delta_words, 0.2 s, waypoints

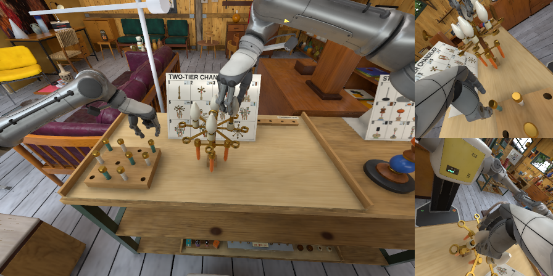R 77 248 409, 0 100 0, -74 0 -67, 26, tips 15 28 134, 25 71 135, 6 70 135, -11 46 60. L -222 395 453, 0 100 0, -98 0 -22, 21, tips 14 -25 135, 16 -78 136, 7 -47 80, -11 -44 71. Base. Camera 1333, 0 68 74, 100 0 0

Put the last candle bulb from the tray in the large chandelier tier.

R right 1 down 10 close 14t499522494i498489497m500490497r500500500 L right 1 tipaway 0t500500500i501500500m500500499r500499499 B500500500
